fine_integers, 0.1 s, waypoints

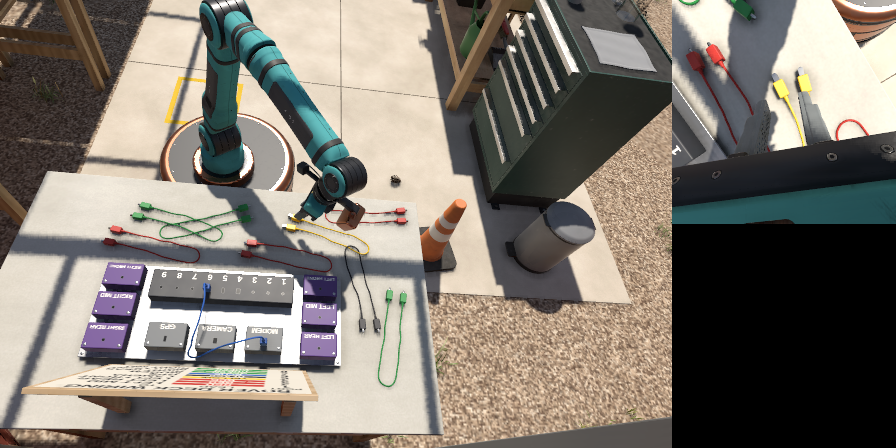R 535 406 946, -8 -40 -91, -97 23 -1, 32. Camera 1151 457 1889, -53 4 -85, -15 98 14
53530,40579,94577,17335,-21854,3865,3172

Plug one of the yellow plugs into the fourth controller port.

50986,40709,91422,17684,-20289,5011,3172
